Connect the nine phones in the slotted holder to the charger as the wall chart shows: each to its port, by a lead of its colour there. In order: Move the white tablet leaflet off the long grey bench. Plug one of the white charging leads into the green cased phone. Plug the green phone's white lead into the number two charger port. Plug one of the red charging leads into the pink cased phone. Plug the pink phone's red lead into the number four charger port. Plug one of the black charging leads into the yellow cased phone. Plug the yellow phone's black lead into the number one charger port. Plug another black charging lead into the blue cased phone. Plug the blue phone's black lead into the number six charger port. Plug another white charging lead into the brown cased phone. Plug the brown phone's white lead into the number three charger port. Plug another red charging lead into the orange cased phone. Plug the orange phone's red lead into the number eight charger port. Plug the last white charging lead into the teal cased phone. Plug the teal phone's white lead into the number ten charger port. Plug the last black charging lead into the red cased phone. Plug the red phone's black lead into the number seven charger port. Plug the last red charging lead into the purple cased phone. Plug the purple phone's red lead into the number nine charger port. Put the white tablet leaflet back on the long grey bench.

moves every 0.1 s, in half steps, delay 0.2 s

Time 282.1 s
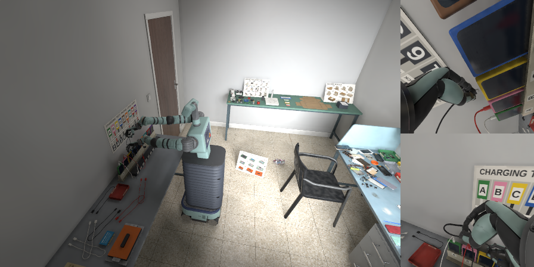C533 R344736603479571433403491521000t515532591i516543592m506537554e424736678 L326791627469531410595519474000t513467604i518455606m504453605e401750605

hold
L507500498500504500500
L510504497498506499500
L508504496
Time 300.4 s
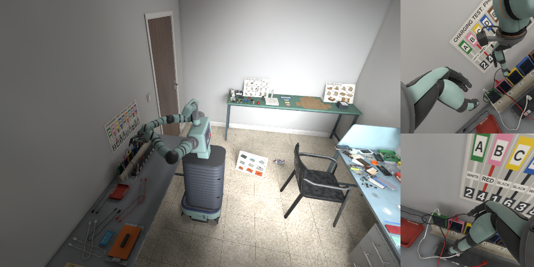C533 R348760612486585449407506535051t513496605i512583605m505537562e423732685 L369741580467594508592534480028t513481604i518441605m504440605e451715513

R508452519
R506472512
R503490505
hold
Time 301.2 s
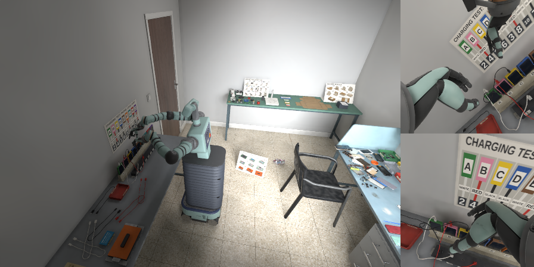C533 R349748618486585450407505535050t513496605i513582605m505537562e423728690 L369741580467594508592534480028t513481604i518441605m504440605e451715513

R539494590516498505500t500512487i500490488 L501500521
R546494603519498505500t500510489i501491493e512488597 L501500524
R549494608519498505500t500509493i501490497 L501500524
R551494609519498505500t501509497i501491499 L501500524
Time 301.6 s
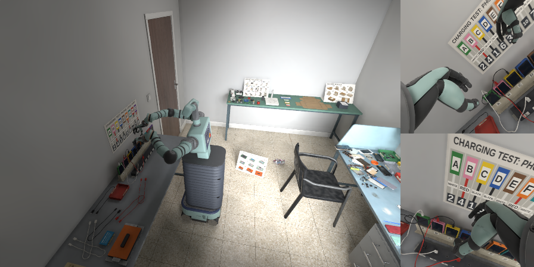C533 R357747636482589459406497534030t513509593i513568592m505537562e424727709 L369742584467594508592534480028t513481604i518441605m504440605e447715514

R549492608522498505500t501511499i501490500 L501500524
R549494608522498505500t502510500i501495500 L501500524
R549494608522498505500t501507500i501495500 L501502524
R548494610520498503500i500499500 L500502526
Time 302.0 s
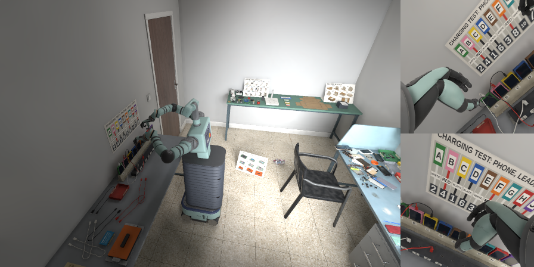C533 R368746660477593473406487532013t514521591i514556592m505537562e432724731 L369743589467594508592534480028t513481604i518441605m504440605e442716516

R550494611520498503500t499495499i500496499 L501500524
R550494611521498506500t500496500i500499500 L501500524
R549492608521500506500t500501500 L501500524
R549494608522500505500t500502499i500498499 L501500524
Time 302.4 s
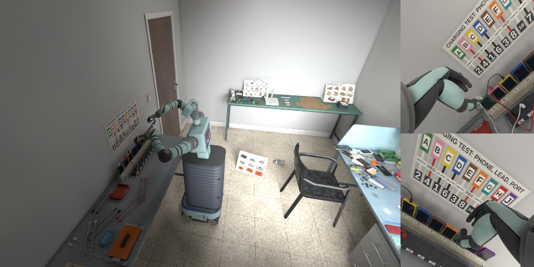C533 R378746684473595486407477528011t514521590i515553591m505537562e447723749 L368744594467594508592534480028t513481604i518441605m504440605e437716519

R549494608522498505500t500501500i500501500 L500502523
R546494603519498505500t500500499i500499500 L501502521
R542496592516500505500t500503499i500498499m500500499 L501500518e482496513
R534496570515500504500t500501500i500499500m500500501 L500500516
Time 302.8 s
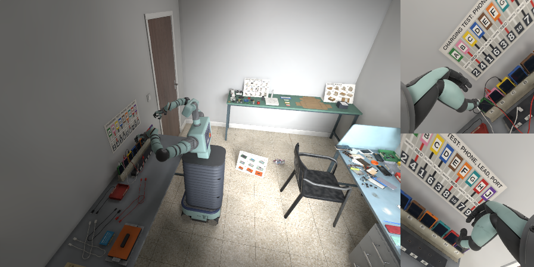C533 R388745708469595500408469523010t514523590i515554591m505537562e467723763 L368745599467594508592534480028t513481604i518441605m504440605e432717522

R522496546509500502500t500502500i500498499m500500499 L503498510
R511496522504500501500t500501501i500502501m500500501 L500498503
R503496505503500500500
hold
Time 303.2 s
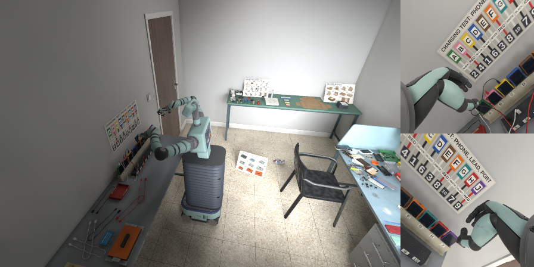C533 R393745719466594507408465520007t514525590i515552591m505536561e479722767 L368745602467594508592534480028t513481604i518441605m504440605e430716523

hold
hold
hold
hold
L503498500
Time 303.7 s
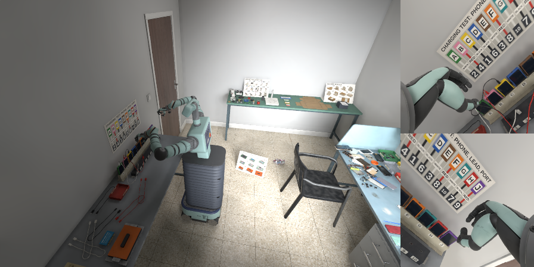C533 R393745719467594508408466520007t514525591i515554592m505536562e479722767 L368745602467594508592534480028t513481604i518441605m504440605e430716523

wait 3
B500501500
B500505500
B501511500
R501496493 B501517500
B501523500
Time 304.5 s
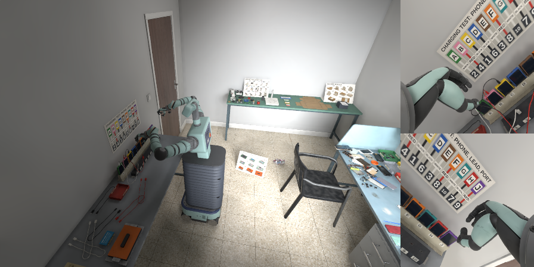C533 R393745719466594507408466520007t514525591i515554592m505536562e478722765 L368745601467594507592534480028t513481604i518441605m504440605e429716521

B502529499
B502534499
B502539500
B502544500
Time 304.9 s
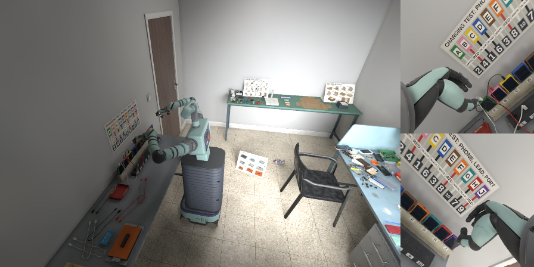C533 R390745707466594508408466520007t514525591i515554592m505536562e475722753 L364745590467594508592534480028t513481604i518441605m504440605e426716509

B503549499
B503553499
B503557500
B503561500
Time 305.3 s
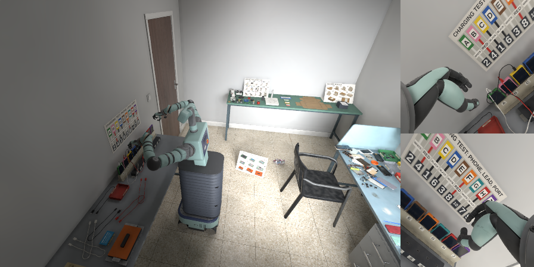C533 R385745688466594507408466520007t514525591i515554592m505536562e469722732 L359745571467594508592534480028t513481604i518441605m504440605e420716489

B503563499
B504566499
B504568500
B504570500
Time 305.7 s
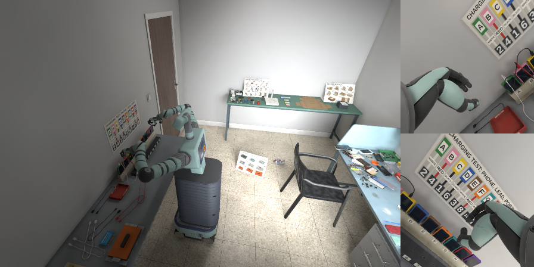C533 R378745662467594508408466520007t514525591i515554592m505536562e462722705 L352745544467594508592534480028t513481604i518441605m504440605e412716462

B504571499
B504572499
B503573499
B503572499
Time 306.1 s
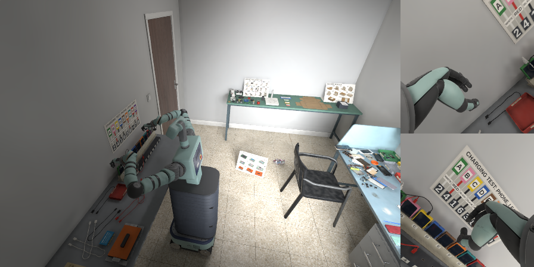C533 R369745631467594508408466521007t514525591i515554592m505536562e454722675 L343745514467594508592534480028t513481604i518441605m504440605e404716431

B504571500
B504570500
B504568499
B504565499
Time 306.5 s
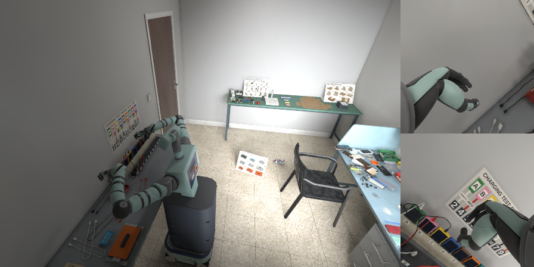C533 R361745600466594508408466521007t514525591i515554592m505536562e445722644 L334745483467594508592534480028t513481604i518441605m504440605e395716401

B503563499
B503560500
B503557500
B503553499
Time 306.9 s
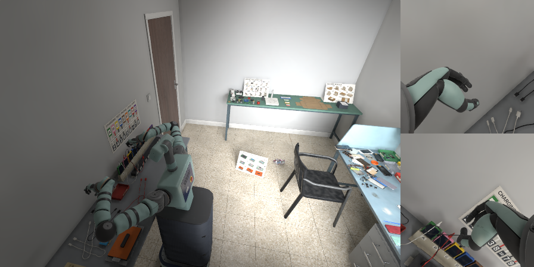C533 R353745573467594508408466521007t514525591i515554592m505536562e438722617 L326745456467594508592534479028t513481604i518441605m504440605e387716374

B503548499
B502544500
B502539500
B502534499
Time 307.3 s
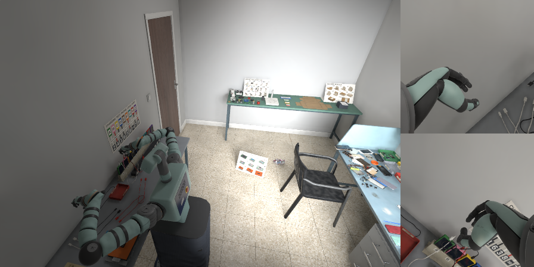C533 R346745551467594508408466521007t514525591i515554592m505536562e432722596 L320745434467594508592534479028t513481604i518441605m504440605e381716353

B502528500
B501523500
B501517500
B501511500
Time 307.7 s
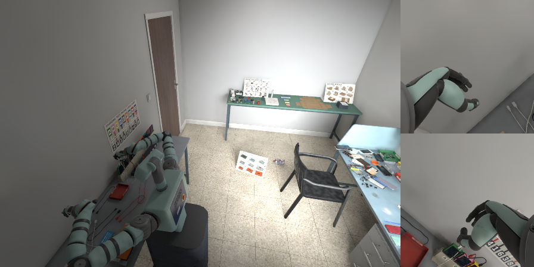C533 R343745537467594508408466521007t514525591i515554592m505536562e429722583 L316745420467594508592534479028t513481604i518441605m504440605e377716340

B500505500
hold
hold
hold
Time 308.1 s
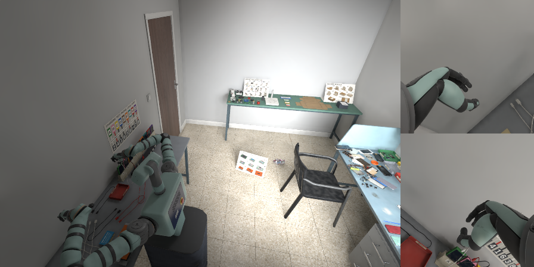C533 R341745533467594508408466521007t514525591i515554592m505536562e428722580 L314745416467594508592534479028t513481604i518441605m504440605e376716337

hold
hold
R497506482498502499500
R493518464498504496500
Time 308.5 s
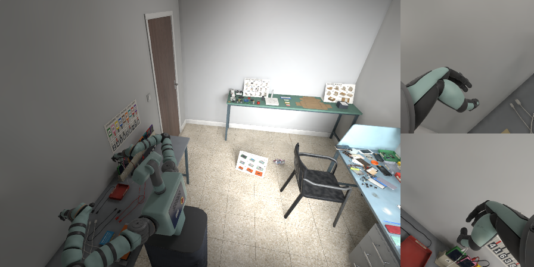C533 R342745534467594508408466521007t514525591i515554592m505536562e428722580 L315745417467594508592534479028t513481604i518441605m504440605e376716337

R486532443499506494500
R480544425498508493500
R474550410496510492500
R472552404496510492500
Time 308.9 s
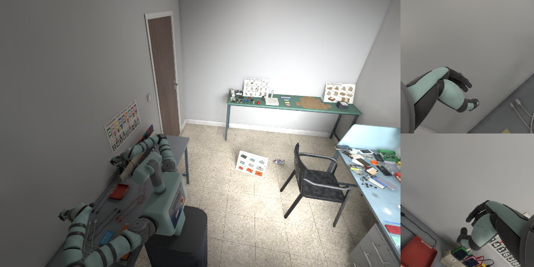C533 R339751524470595508408469525007t514525591i515554592m505536562e413725576 L315745417467594508592534479028t513481604i518441605m504440605e376716338

R473554402496510492500
R476556402495510491500
R476554402495510491500
R475556403496510492500
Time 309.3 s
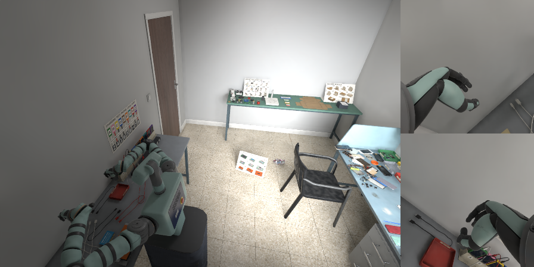C533 R332763503478597507409476533007t514525591i515554592m505536562e390729559 L315745417467594508592534479028t513481604i518441605m504440605e376716337

R475558406496510492500
R475560409495510491500
R477568413495510491500
R479578420493510492500
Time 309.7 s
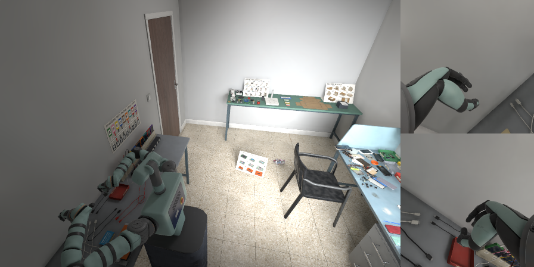C533 R326777482485599506410484541007t514525591i515554592m505536562e376733538 L315745416467594508592534479028t513481604i518441605m504440605e376716337

R484586431493508492500
R487592439495508493500
R491600447495508493500
R492602455494508495500
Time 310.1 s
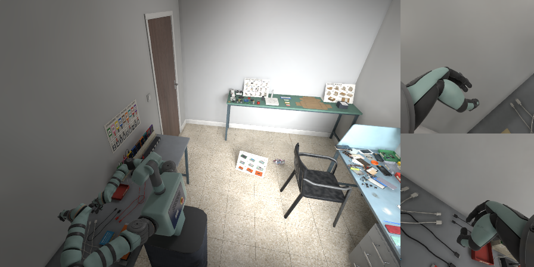C533 R321795464493600504413492549007t514525591i515554592m505536562e371745519 L315745416467594508592534479028t513481604i518441605m504440605e376716337

R494596462494506495500
R493584467495504496500
R496564476497504498500
R498542486497504498500
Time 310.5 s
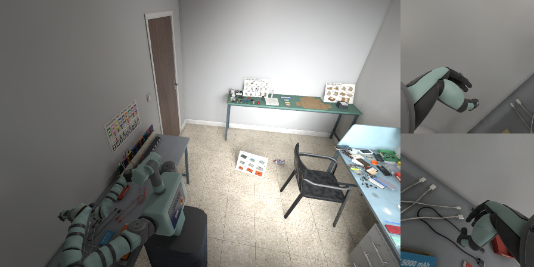C533 R319817454499600502416498554007t514525591i515554592m505536562e373759505 L315745416467594508592534479028t513481604i518441605m504440605e376716338

R501520496
hold
hold
R502496501
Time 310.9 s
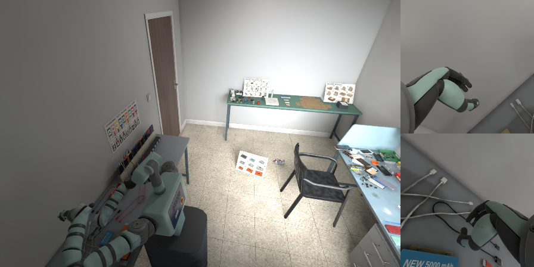C533 R319826451501600501417500556007t514525591i515554592m505536562e374762501 L315745416467594508592534479028t513481604i518441605m504440605e376716338

hold
R503498500
R498508493499502502500
R493520489499504502500
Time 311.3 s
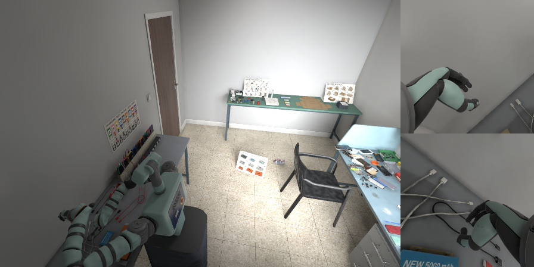C533 R318826451500600500417500556007t514525591i515554592m505536562e374762501 L315745416467594508592534479028t513481604i518441605m504440605e376716338

R491526485500506500500
R492528484500506500500
R496524489
R498518496
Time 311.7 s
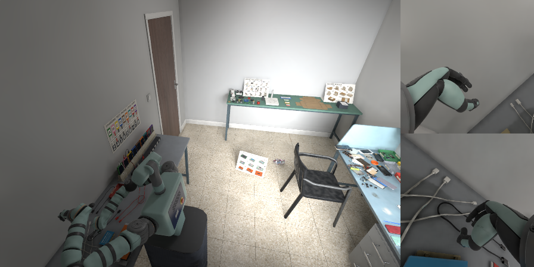C533 R316831448500600500419500558007t514525591i515554592m505536562e377766492 L315745416467594508592534479028t513481604i518441605m504440605e376716338

R500516500
R503514500
R503508502
hold
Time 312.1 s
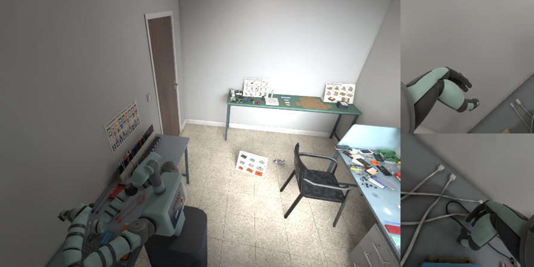C533 R315836446500600500419500559007t514525591i515554592m505536562e379768488 L315745416467594508592534479028t513481604i518441605m504440605e376716338

hold
Rt500502500i500498500
R504500501500502500500t500504500i500495500
R504504501t500504500
Ri500496501
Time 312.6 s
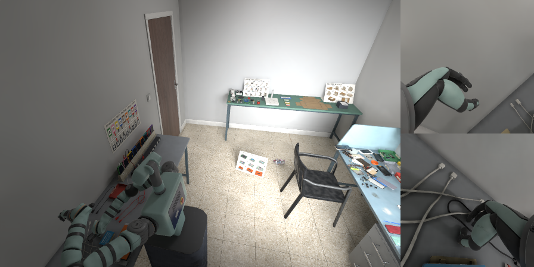C533 R315837446500600500419500559006t514526591i515553591m505536562e379768488 L315745416467594508592534479028t513481604i518441605m504440605e376716338

R503504502i500496501
Rt500502500i500496501
R503506502t500503500i500496501
R504506501t500503500i500496501
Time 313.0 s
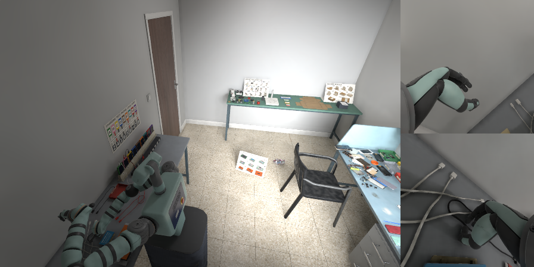C533 R315837446500600500420500560001t514529590i515548591m505536562e379768488 L315745416467594508592534479028t513481604i518441605m504440605e376716338

Rt500503501i500496501
Rt500503501
Rt500504500i500496500
Ri500496500
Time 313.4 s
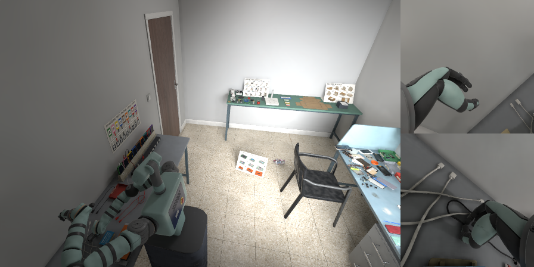C533 R315837447499600500420499560000t514532590i516545591m505536562e379768487 L315745417467594508592534479028t513481604i518441605m504440605e376716338

Rt501504500
R504506501
Rt501500499i500499500
Rt501503498i501497499m500500499
Rt501504498i501496498m500500497
R502496501500500500500
R503492502m500500497
R508488506498500499500m500500497
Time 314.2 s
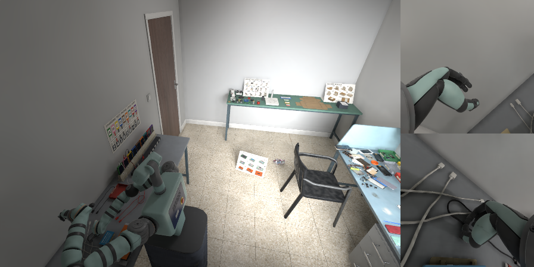C533 R315837446500600500420500560000t515533590i516545591m505536560e379768488 L315745417467594508592534479028t513481604i518441605m504440605e376716338

R519486518
R528486532m500500497
R532486543
R532486546m500500498
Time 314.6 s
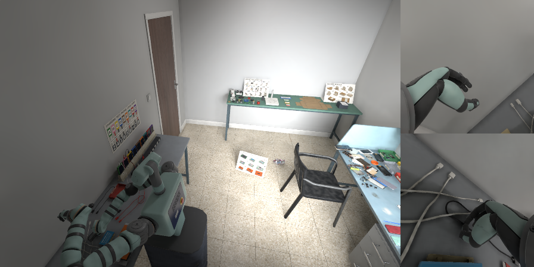C533 R317835449500600500420500560000t515533591i516544591m505537557e377768496 L315745416467594508592534479028t513481604i518441605m504440605e376716338

R529476544500498500500m500501498
R526460541498498503500
R520440539496496505500e490466564
R514422537494494508500e490454564
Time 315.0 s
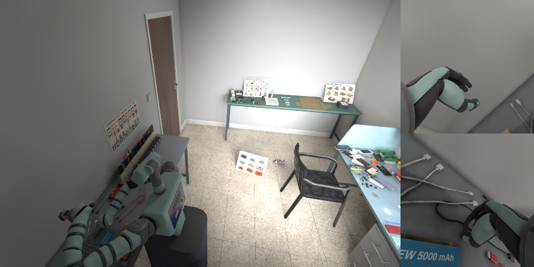C533 R324831458499600499419500559000t515533591i516544591m505537554e375766512 L315745416467594508592534479028t513481604i518441605m504440605e376716337

R510416539491494511500
R508416542490492515500
R507416546487488520500
R505418548484486523500
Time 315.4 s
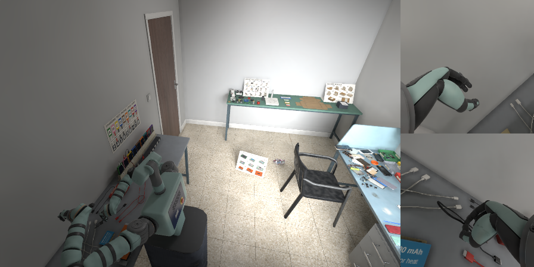C533 R326815466491599493417496555000t515533591i516544591m505538554e374757528 L315745416467594508592534479028t513481604i518441605m504440605e376716337

R506420551484486523500
R506422553484486523500
R508424557484488523500
R508428560484488520500e554470584
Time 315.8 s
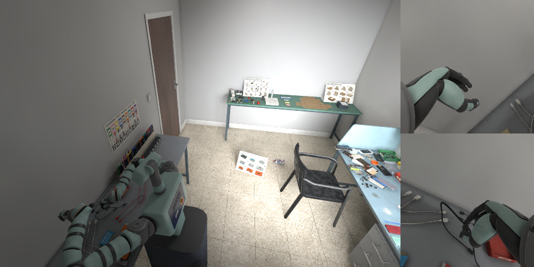C533 R327797476475595480413487547000t515533591i516544591m505538554e381751547 L315745416467594508592534479028t513481604i518441605m504440605e376716337

R509430563487488520500e561468581
R510432564487488520500e570472576
R513436567487488520500e578474572
R513436567487490520500e581472565
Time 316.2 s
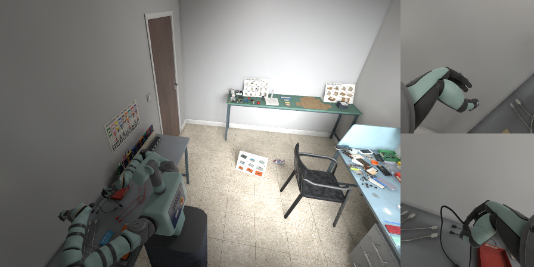C533 R328782489463587467412478541000t515533591i516544592m505538554e395744565 L315745416467594508592534479028t513481604i518441605m504440605e376716337

R513436561486490517500
R510432552489490514500
R505432532494494508500
R503428512
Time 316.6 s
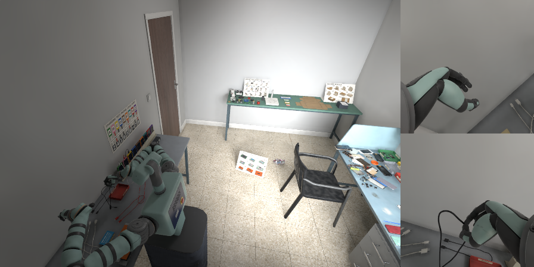C533 R330768502454577455412469536000t514534591i516545592m505538554e413737577 L315745417467594508592534479028t513481604i518441605m504440605e376716337

R500422503
R500416500
R503412500e505450494 Le497502500
R503408500e505450491
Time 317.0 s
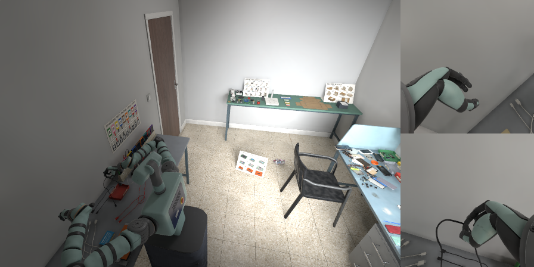C533 R330752505454575453412468535000t514534591i516545592m505538554e416728578 L315745417467594508592534479028t513481604i518441605m504440605e376716337

R503406500
R503408500
R502408501
R500410500
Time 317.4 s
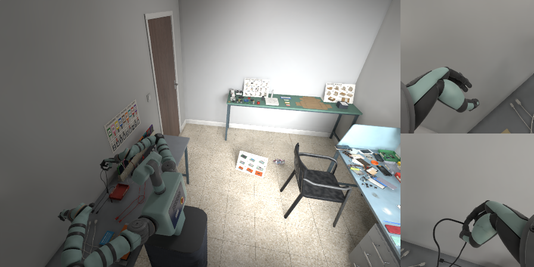C533 R330732505454575453412468535000t514534591i516545592m505538554e417718576 L315745417467594508592534479028t513481604i518441605m504440605e376716337

R503428500
R503448500500500503500
R503470500
hold
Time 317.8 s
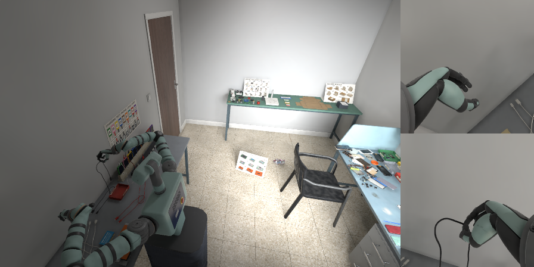C533 R330715505454575453412468535000t514534591i516545592m505538554e416712573 L315745417467594508592534479028t513481604i518441605m504440605e376716337

hold
hold
hold
hold
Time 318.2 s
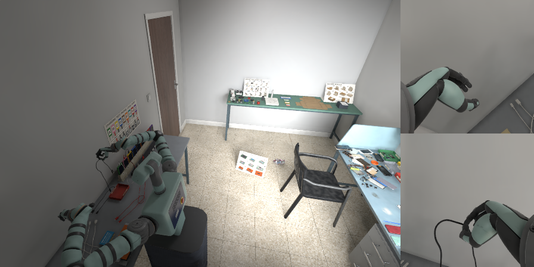C533 R330713505453575453412467535000t514534591i516545592m505538554e416711573 L315745417467594508592534479028t513481604i518441605m504440605e376716337

hold
hold
hold
hold
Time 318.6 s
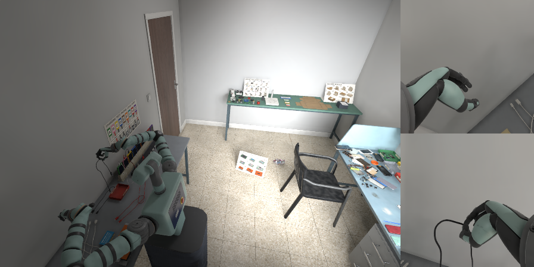C533 R330713505453575453412467535000t514534591i516545592m505538554e416711573 L315745417467594508592534479028t513481604i518441605m504440605e376716337

R503496500
hold
hold
hold
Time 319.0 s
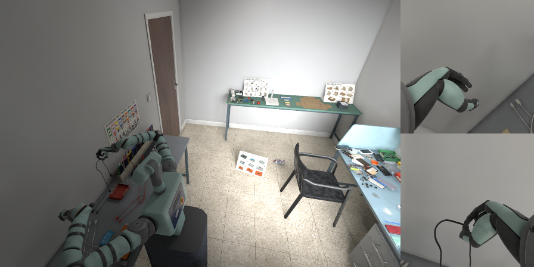C533 R330713505453575453412467535000t514534591i516545592m505538554e416711573 L315745417467594508592534479028t513481604i518441605m504440605e376716337

hold
hold
hold
hold
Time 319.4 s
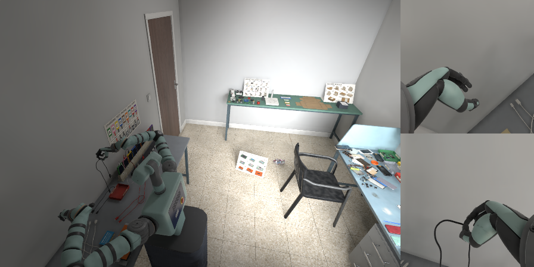C533 R330713505453575453412467535000t514534591i516545592m505538554e416711573 L315745417467594508592534479028t513481604i518441605m504440605e376716337

hold
hold
hold
hold
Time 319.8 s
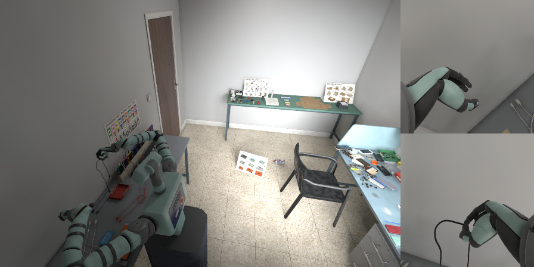C533 R330713505453575453412467535000t514534591i516545592m505538554e416711573 L315745417467594508592534479028t513481604i518441605m504440605e376716337

hold
hold
hold
hold
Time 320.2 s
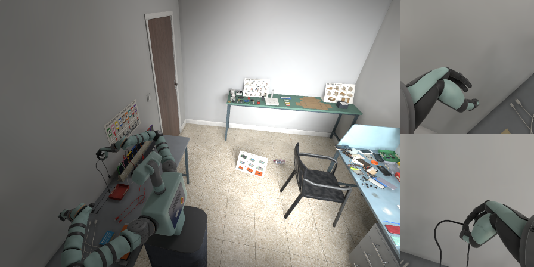C533 R330713505453575453412467535000t514534591i516545592m505538554e416711573 L315745417467594508592534479028t513481604i518441605m504440605e376716337

hold
R498476496
R495456491
R489452481
